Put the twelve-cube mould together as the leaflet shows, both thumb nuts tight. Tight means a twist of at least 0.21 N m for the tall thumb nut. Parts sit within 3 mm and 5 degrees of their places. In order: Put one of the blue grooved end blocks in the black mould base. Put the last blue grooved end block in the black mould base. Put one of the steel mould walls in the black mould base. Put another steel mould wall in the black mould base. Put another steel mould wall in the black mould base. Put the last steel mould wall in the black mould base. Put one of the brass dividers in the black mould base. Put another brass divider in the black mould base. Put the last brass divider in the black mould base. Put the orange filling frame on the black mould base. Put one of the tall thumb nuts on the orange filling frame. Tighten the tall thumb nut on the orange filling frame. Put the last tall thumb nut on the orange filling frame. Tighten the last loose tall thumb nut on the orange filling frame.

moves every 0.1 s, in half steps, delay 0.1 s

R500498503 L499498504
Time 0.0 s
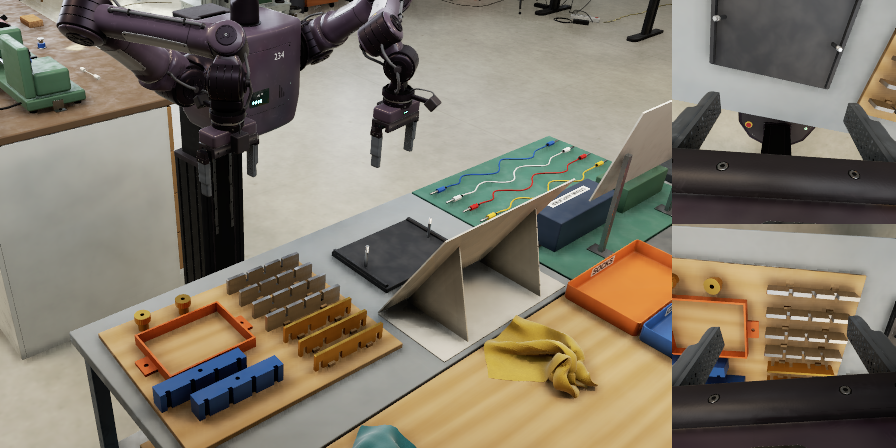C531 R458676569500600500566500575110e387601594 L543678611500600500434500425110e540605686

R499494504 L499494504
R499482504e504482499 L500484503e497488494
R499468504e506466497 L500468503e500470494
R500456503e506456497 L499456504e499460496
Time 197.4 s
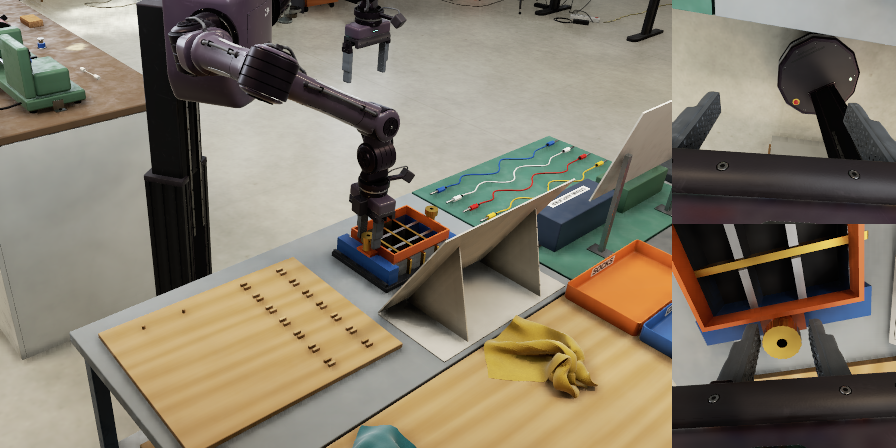C531 R532721589500600500564500423042e477612558 L528650665500600501429501430110e513566739

R497500503500426500460
R499498501500462500460e504504501
R499498501500484500500
R499498501500496500463
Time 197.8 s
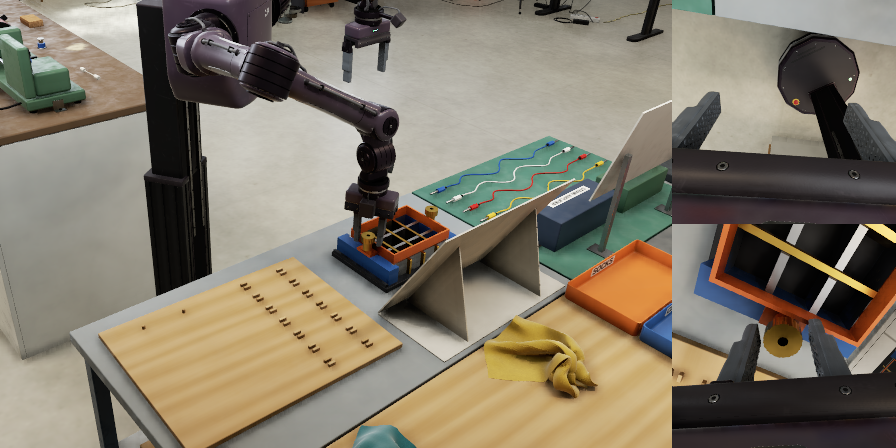C531 R532721589500600500595500470037e477612559 L528650665500600501429501430110e513566739

hold
hold
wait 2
R500498500499550499500
R500498500499598499500
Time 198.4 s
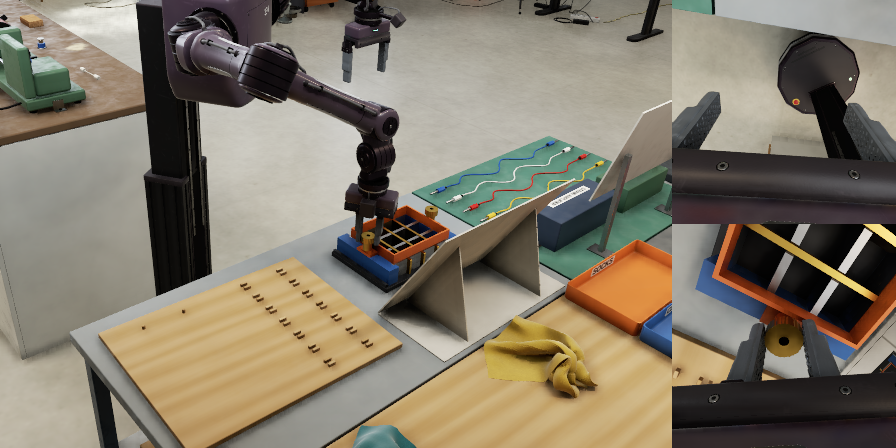C531 R532721589499600500595501468031e477613558 L528650665500600501429501430110e513566739

R500498500499612499500
R500498500499612499500
R500498503499614499500
R500498503499614499500
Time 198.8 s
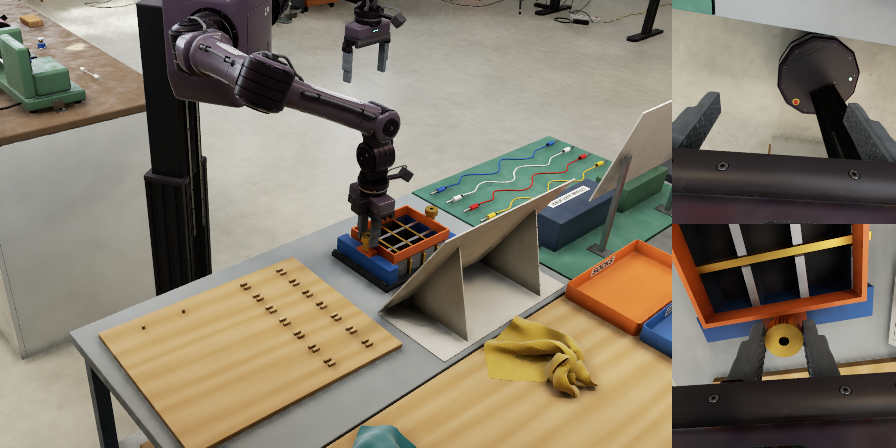C531 R532721589499600500548500412031e475617557 L528650665500600501429501430110e513566739

R500498503499614499500e500514497
R500498503500612500500
R500498503500612500500
R500498503499612499500
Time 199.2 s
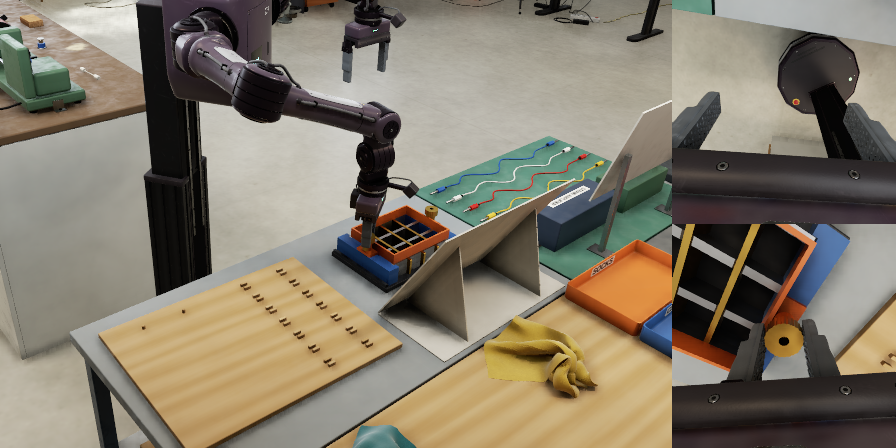C531 R532721589500600500465500407031e474621556 L528650665500600501429501430110e513566739

R500498503499614499500
R500498503500612500500e501514501
R500498503500612500500
R500498503500614500500
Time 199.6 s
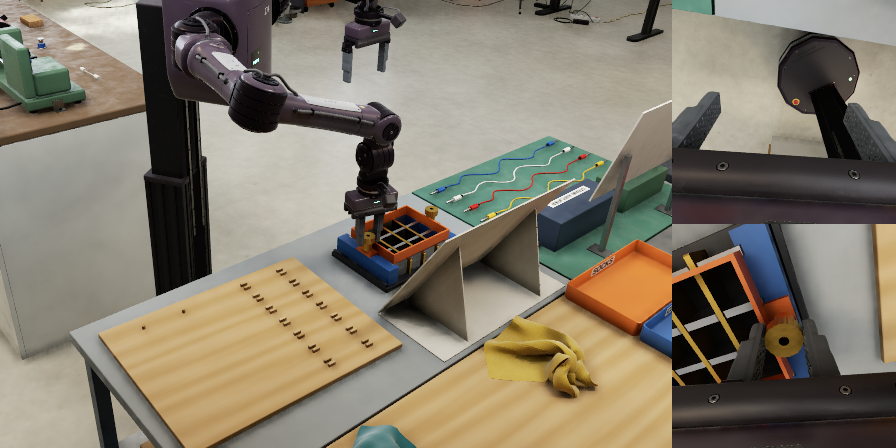C531 R532721589500600500406500466031e473625555 L528650665500600501429501430110e513566739

R499498501500614500500
R499498501500612500500e501508501
R499498501500612500500e506496503
R500498500500612500500
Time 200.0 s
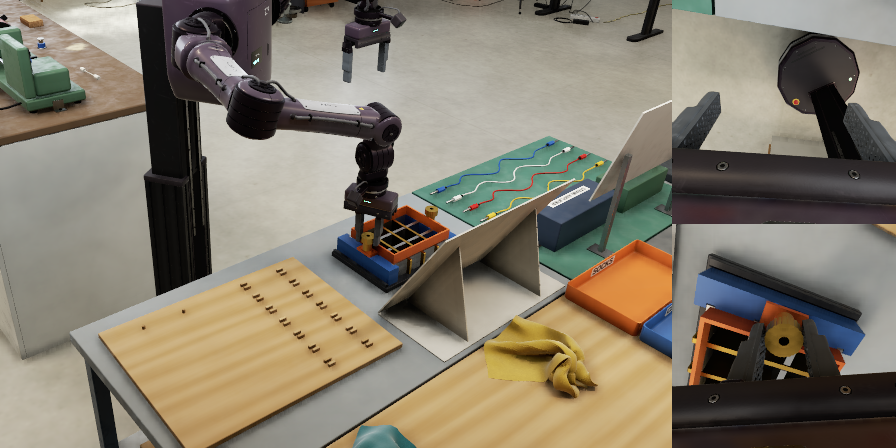C531 R532721589500600500413500549031e472628555 L528650665500600501429501430110e513566739

R500498500500612500500e503508503
R500498500500612500500e507498504
R500498500500614500500e511492505
R500500500500614500500
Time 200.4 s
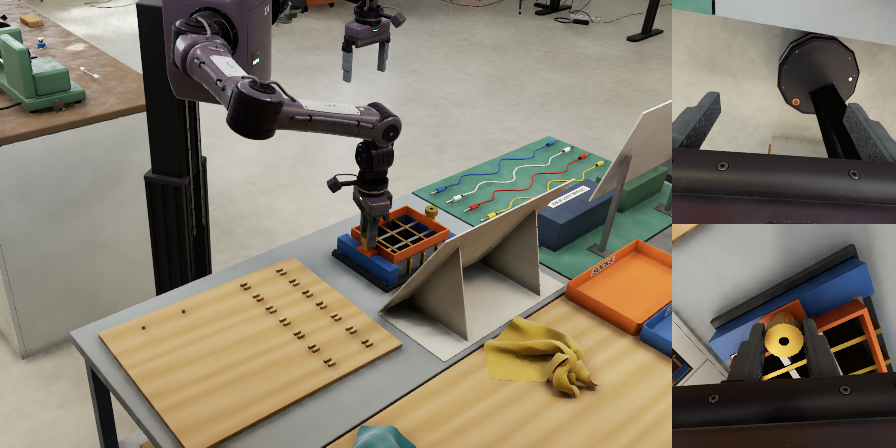C531 R532721589500600500480500598031e472628555 L528650665500600501429501430110e513566739

R501498501500612500500
R501498501500606500515
R501498501500574500511
R500498500500540500500
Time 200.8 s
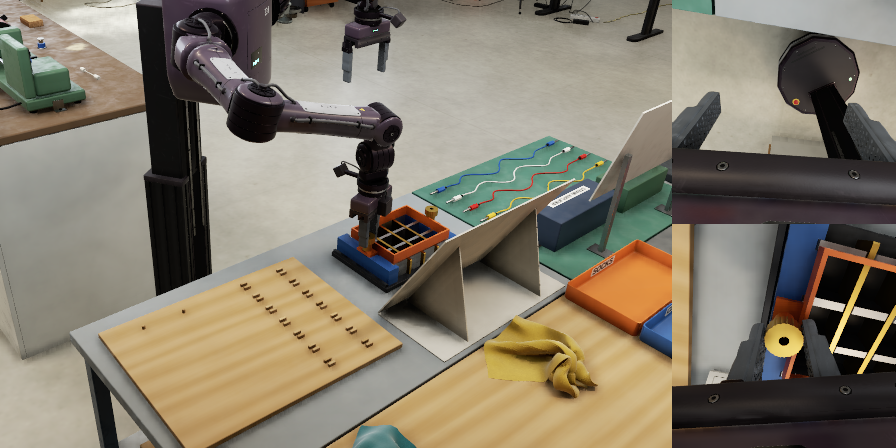C531 R532721589500600500560500580031e471630555 L528650665500600501429501430110e513566739

Re506494503
R500498500499504499500
hold
R496500504
